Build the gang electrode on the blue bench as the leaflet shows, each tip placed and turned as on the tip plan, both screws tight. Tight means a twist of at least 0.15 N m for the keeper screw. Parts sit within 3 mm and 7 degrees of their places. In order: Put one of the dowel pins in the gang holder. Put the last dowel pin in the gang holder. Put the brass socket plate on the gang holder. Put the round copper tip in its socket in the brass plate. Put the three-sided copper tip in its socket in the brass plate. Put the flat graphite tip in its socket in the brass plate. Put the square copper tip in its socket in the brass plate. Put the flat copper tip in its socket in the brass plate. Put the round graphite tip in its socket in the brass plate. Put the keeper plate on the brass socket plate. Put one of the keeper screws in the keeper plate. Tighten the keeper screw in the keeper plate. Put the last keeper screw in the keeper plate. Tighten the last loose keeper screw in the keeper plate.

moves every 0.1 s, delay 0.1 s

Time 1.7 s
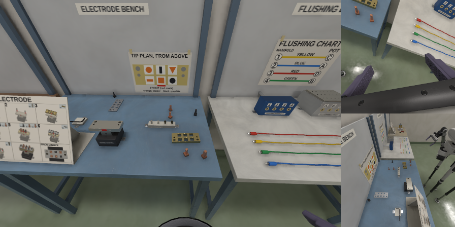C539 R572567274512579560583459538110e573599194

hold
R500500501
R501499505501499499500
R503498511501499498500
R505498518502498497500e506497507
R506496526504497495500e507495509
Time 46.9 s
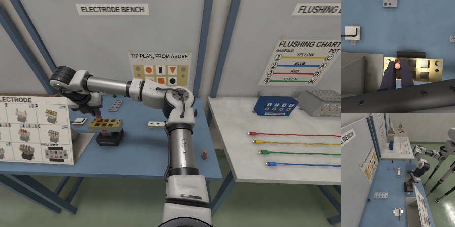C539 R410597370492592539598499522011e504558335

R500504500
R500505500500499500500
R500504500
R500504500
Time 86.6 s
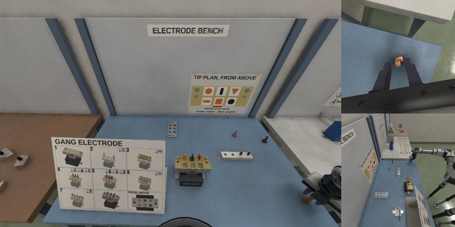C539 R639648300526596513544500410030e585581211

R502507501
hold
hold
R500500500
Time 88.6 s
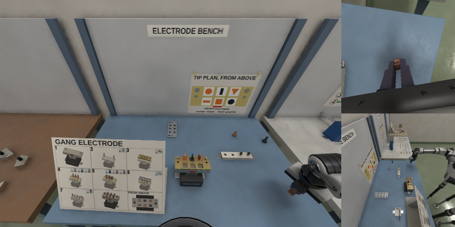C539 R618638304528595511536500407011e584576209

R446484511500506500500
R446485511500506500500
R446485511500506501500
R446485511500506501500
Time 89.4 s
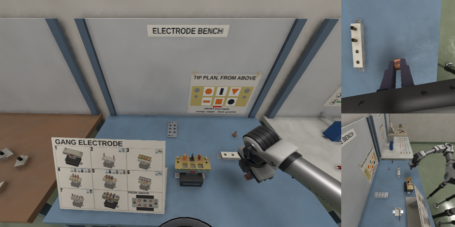C539 R572625312530595506519500402011e588565223

R446485511500506501500
R446484511500506501500
R446484511500506500500
R445485511500506500500
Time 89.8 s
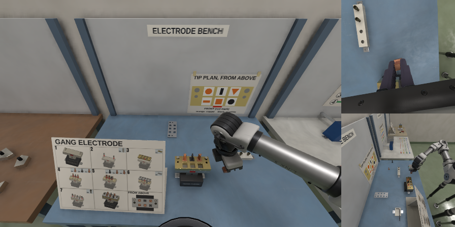C539 R547617317530595503509500400011e589555248

R446485510500506501500
R448486510500506501500
R456496509500505501500
R467508507500504500500
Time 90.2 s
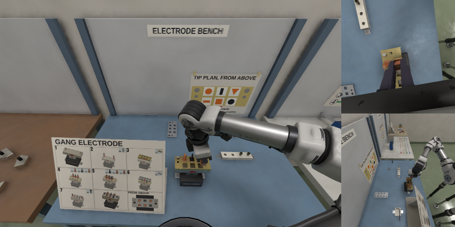C539 R528613321530595501501500400011e585548265

R482514504
R494514501
R500509500500500501500
hold
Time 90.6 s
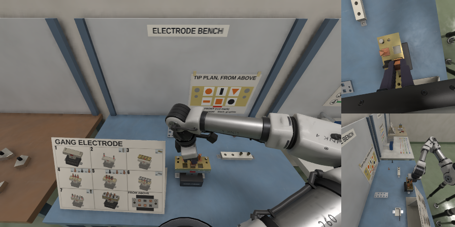C539 R521618322530595500498500400011e581547277

hold
hold
R499501500
R499503500
R500505500
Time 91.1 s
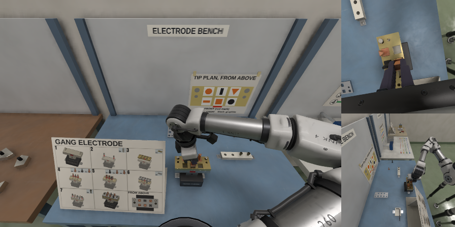C539 R521619322530595500498500400011e581548277

R500506500
R500506499
R500505499
R500505500
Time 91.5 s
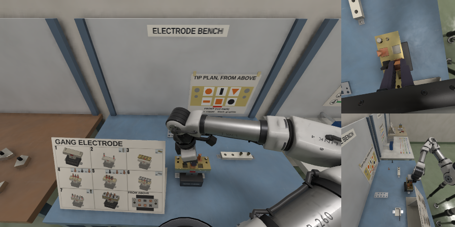C539 R521621322530595500498500400011e581548278

R500505500
R500506500
R500505500
R500504500
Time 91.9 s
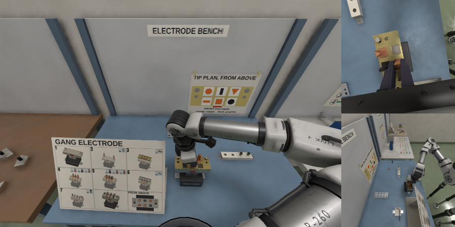C539 R521624322530595500498500400011e581549278

hold
hold
R500500500
hold
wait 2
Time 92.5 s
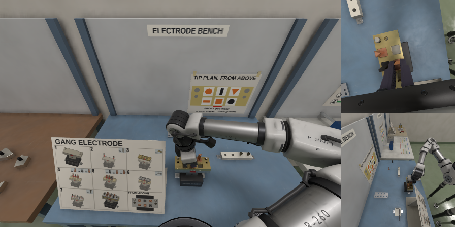C539 R521624322530595500498500400011e581549278

R500500500500500500514
R500500500500500500507
hold
hold
hold
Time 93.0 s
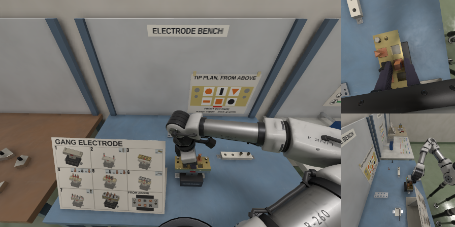C539 R521624322530595500498500400025e581549278

hold
hold
hold
R500492500
R501482501
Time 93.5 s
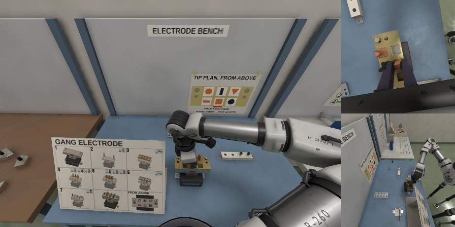C539 R521623322530595500498500400018e581549278

R507474506500499500500
R514474512500498500500
R525488522500496501500
R534504530500494501500
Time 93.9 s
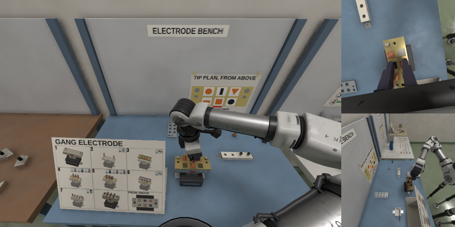C539 R527614327529596501502500400018e582547273

R539513534500494501500
R540515535500494501505e509520496
R540515535500493501500
R540515535500493501500
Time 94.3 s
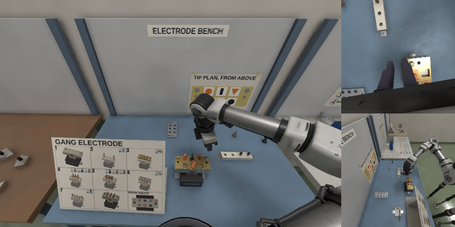C539 R543619342527596503511500401018e586555271

R540514535500493501500
R539514535500493501500
R540515535500493501500
R539515535501493501500
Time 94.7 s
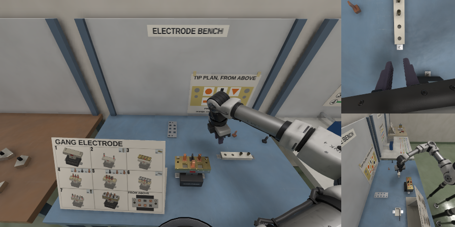C539 R558624355524597504519499402023e586559272

R539514535501493500500
R539514535500493500503
R539514536500493501500
R540515535500493501500
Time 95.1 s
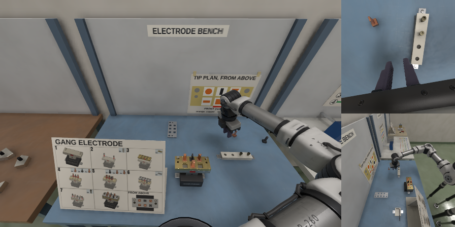C539 R577631371522597506530499405023e586567280

R539515535500493501500
R538515534500494501497
R533518530501495500500
R525521523501496500500
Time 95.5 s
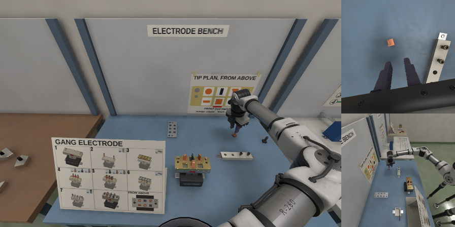C539 R591636384519598507537499407026e583572288

R515519514501497500500
R507516506
R502509502
R500504501500500499500
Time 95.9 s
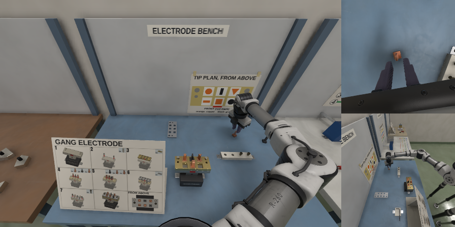C539 R597643388519598508541500409023e580577293

hold
hold
R502503502
R505506504
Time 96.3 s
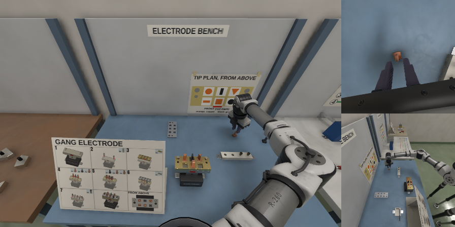C539 R597644389519598508541500409023e580578294

R504509504
R503509502
R502509501
R502509501
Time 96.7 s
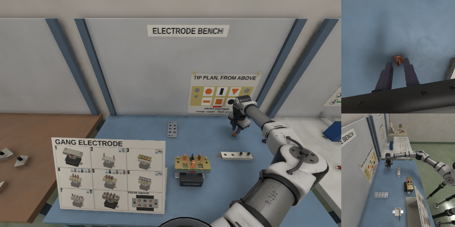C539 R598647390519598508541500409023e579580295

R502509501
R501507501
R501504500
hold
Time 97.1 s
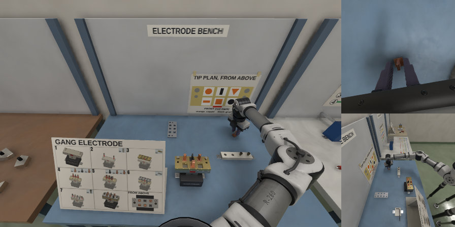C539 R599651390519598508541500409023e579582296

hold
R500500500500500500477
hold
hold
hold
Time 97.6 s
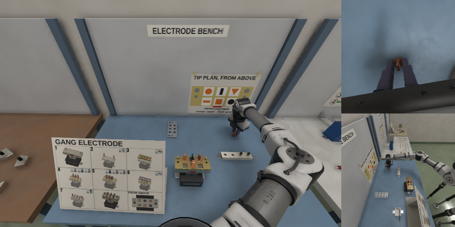C539 R599651390519598508541500409012e579582296

hold
hold
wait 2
R499490499
R496481497
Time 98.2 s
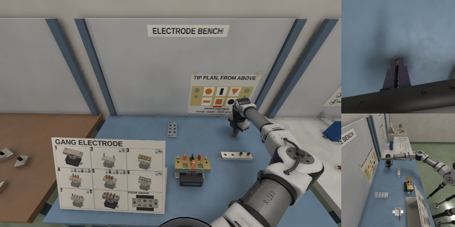C539 R599651390519598508541500409004e579581296

R486475489500502500500
R474475480500504500500
R466475474500505500500
R462477470500505501500
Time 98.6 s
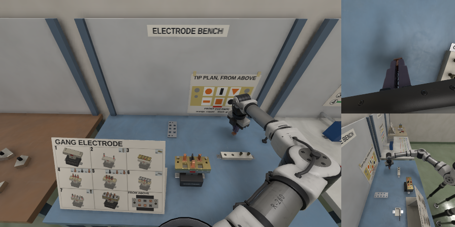C539 R593642386520598508538500407004e582576291

R460479468500506501500e509486478
R460479469499506501500
R460479469499506501500
R460478469500506501500
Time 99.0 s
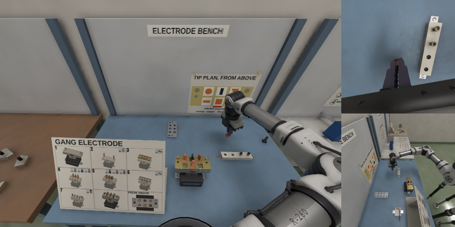C539 R577632373520598507531500405004e585569281

R460478468500506500500
R460478469499506500500
R460479469499506501500
R459479469499506501500
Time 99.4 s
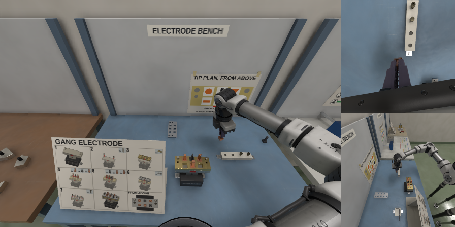C539 R561623360521598505522500403004e586561274

R460479468500506501500
R460478469500506501500
R460478469499506501500
R459478469499506500500
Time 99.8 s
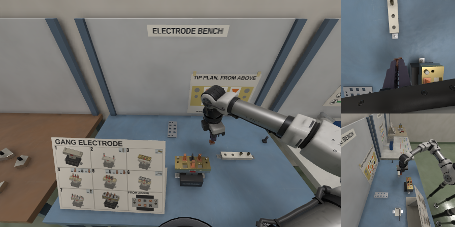C539 R542613345521598503513501401004e585552271

R459479469499506500500e493483503
R460480469500506501500e492485504
R461485470500506501500
R463494471499505501500
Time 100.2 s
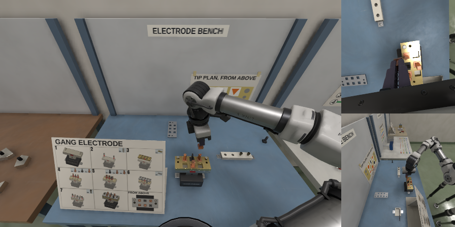C539 R525605332522598502504501400004e581545272

R470508477499504501500
R478521484499503500500
R487527491500502500500
R494527496
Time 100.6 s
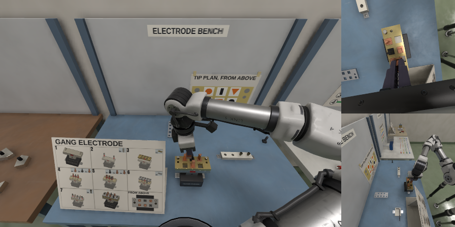C539 R515608323522598500499500400004e579542276

R498522499
R499516500
R500509500
hold
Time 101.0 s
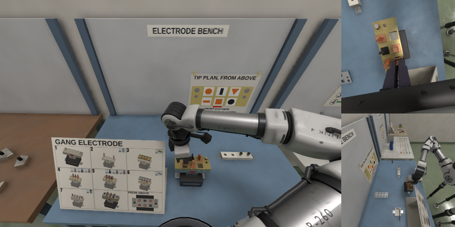C539 R513618322522598500498500400004e579545279

hold
hold
R499501500e501504502
R500503500
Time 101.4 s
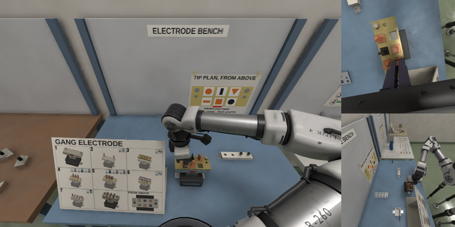C539 R513619322522598500498500400004e579545279

R500505500
R500506500
R500505500
R500505500
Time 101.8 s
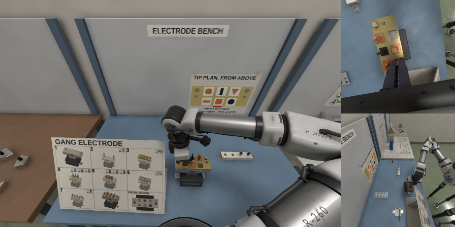C539 R513621322522598500498500400004e579547280

R500505500
R500506500
R500505500
R500505500
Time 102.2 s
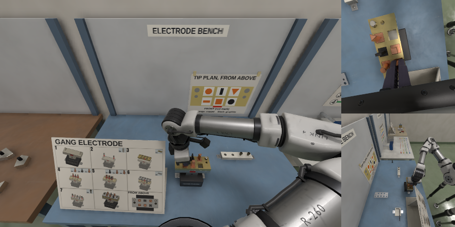C539 R513623322522598500498500400004e579548281

R500504500
hold
R500500500
hold
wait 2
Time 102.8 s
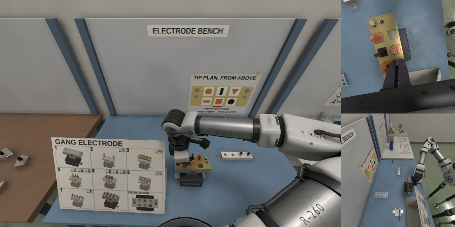C539 R513624322522598500498500400004e579548281

hold
hold
R500500500500500500514
R500500500500500500507
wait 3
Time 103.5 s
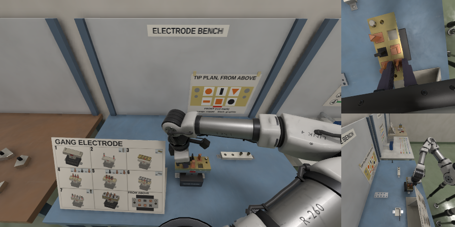C539 R513624322522598500498500400012e579548281

hold
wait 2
R500491500e503507500
R501480500e505511498
R507473503500499500500e506505491
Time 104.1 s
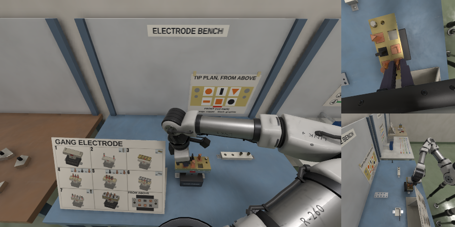C539 R513621322521598500498500400011e580549281

R516472507500498500505e506499484
R530485513500496499500e509503478
R542501517500494498504e512511476
R549510520500493498500
